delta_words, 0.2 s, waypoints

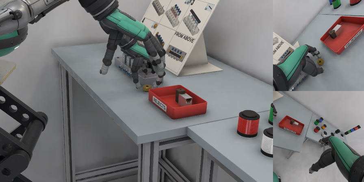R -5 280 851, 0 100 0, 98 0 18, 96, tips 15 -12 123, 21 106 124, 4 106 125, -13 107 122, -28 104 102. L 42 443 1195, 0 100 0, -98 0 -18, 37, tips 15 -21 124, 24 -73 125, 6 -74 125, -10 -40 66, -21 -39 59. Camera 466, 1 36 93, 100 -2 0

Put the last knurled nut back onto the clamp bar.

R away 1 cw 1 L left 1 down 7 tipaway 0 close 3t501498500i500500500m500501500r500500499l500500500
